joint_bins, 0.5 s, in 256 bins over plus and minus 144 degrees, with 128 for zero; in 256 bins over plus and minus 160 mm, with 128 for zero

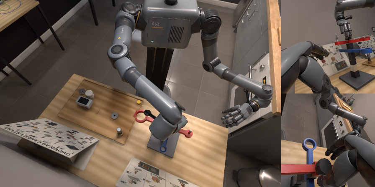R joints 86 22 -65 52 121 -89 -85, 601 47 291, 2 4 -100, -65 76 2, 54, tips 17 12 123, 27 82 124, 6 81 125, -13 40 66. L joints 7 19 39 95 93 -96 -43, 495 354 208, 15 -73 -67, -68 41 -60, 96, tips 17 13 122, 29 -106 123, 6 -107 125, -18 -107 121. Torso joints 748. Base. Camera 841 -93 976, -51 -3 -86, -8 100 1

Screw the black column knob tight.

129 125 129 123 127 125 123 95 128 132 128 128 120 128 128 118 128 128 128 128 128 128 128 128 128 128 128 255 128 128 128 128 128 128 128 128 128 128 128 128 128 128 128 128
